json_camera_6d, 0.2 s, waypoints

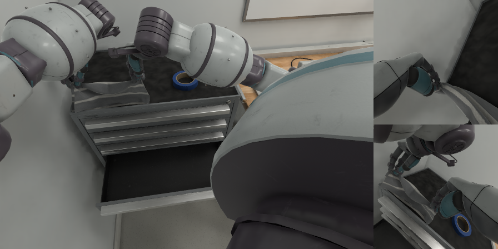R -169 -163 687, -13 59 79, -39 -77 51, 0, tips 21 63 148, 34 65 154, 5 64 152. L -397 -149 704, -16 87 47, 94 27 -19, 0, tips 22 -53 151, 31 -71 155, 6 -67 153. Camera 1518, 0 -64 -77
{"right": {"position": [-0.169, -0.163, 0.687], "rotation": [-0.910, 0.247, -0.332, -0.394, -0.766, 0.509], "gripper": 0.000, "thumb": [0.021, 0.063, 0.148], "index": [0.034, 0.065, 0.154], "middle": [0.005, 0.064, 0.152]}, "left": {"position": [-0.397, -0.149, 0.704], "rotation": [0.292, -0.411, 0.864, 0.943, 0.273, -0.189], "gripper": 0.000, "thumb": [0.022, -0.053, 0.151], "index": [0.031, -0.071, 0.155], "middle": [0.006, -0.067, 0.153]}}

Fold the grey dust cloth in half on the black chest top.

{"right": {"position": [-0.169, -0.156, 0.701], "rotation": [-0.910, 0.246, -0.332, -0.393, -0.766, 0.508], "gripper": 0.000, "thumb": [0.026, 0.084, 0.136], "index": [0.028, 0.044, 0.143], "middle": [0.006, 0.057, 0.148]}, "left": {"position": [-0.397, -0.143, 0.716], "rotation": [0.307, -0.430, 0.849, 0.939, 0.281, -0.198], "gripper": 0.000, "thumb": [0.023, -0.064, 0.147], "index": [0.030, -0.060, 0.150], "middle": [0.006, -0.064, 0.151]}}
